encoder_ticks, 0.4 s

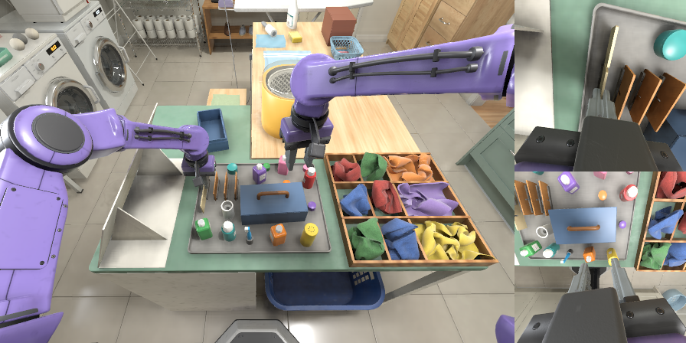R joints 142 17 40 100 -19 -75 56, 485 -99 282, 0 0 -100, 21 -98 0, 35. L joints 108 13 28 73 -30 -55 46, 582 180 51, 0 0 -100, 1 -100 0, 2. Torso joints 794. Base. Head 0 52. Camera 126 0 703, 62 0 -79, 0 -100 0
3666,2246,2508,3189,1827,1195,2691,35,3276,2192,2371,2879,1704,1423,2577,2,794,0,0,2048,2049,2639

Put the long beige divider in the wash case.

3665,2245,2508,3189,1827,1195,2691,35,3289,2205,2385,2890,1696,1405,2590,0,794,0,0,2048,2049,2639
